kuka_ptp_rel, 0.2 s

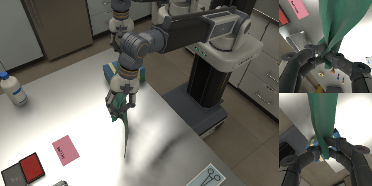R joints -24 114 215 0 -111 55, 596 68 1179, 5 2 -100, 85 -53 4, 0, tips 0 -6 143, 12 7 144, -12 7 144. L joints 11 109 252 -2 -87 -36, 765 312 1155, 37 10 -93, -85 44 -29, 0, tips 0 7 143, 12 -7 145, -12 -7 145. Torso joints 655. Camera 963 734 1810, -36 -53 -77, -82 57 0

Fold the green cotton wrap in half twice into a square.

; hold
